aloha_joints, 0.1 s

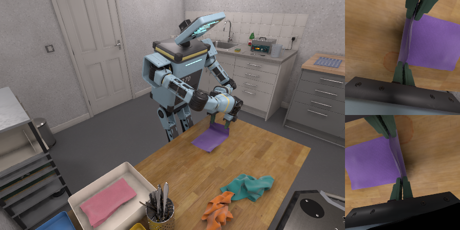R joints 85 0 -101 71 82 -82 -107, 410 32 825, -15 -11 -98, -2 99 -11, 5. L joints 51 22 -75 116 41 -96 82, 294 28 822, 4 -10 -99, -1 -99 10, 4. Torso joints 493. Base. Camera 921 -1001 1651, -60 59 -54, 72 70 -4
[0.885, 0.380, -1.304, 2.030, 0.719, -1.679, 1.426, 0.03, 1.480, -0.002, -1.768, 1.242, 1.432, -1.432, -1.862, 0.05, 0.493, 0.000, 0.000, 0.000]

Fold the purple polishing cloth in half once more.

[0.920, 0.310, -1.293, 2.031, 0.747, -1.748, 1.466, 0.00, 1.517, 0.074, -1.749, 1.351, 1.448, -1.464, -1.839, 0.06, 0.492, 0.000, 0.000, 0.000]
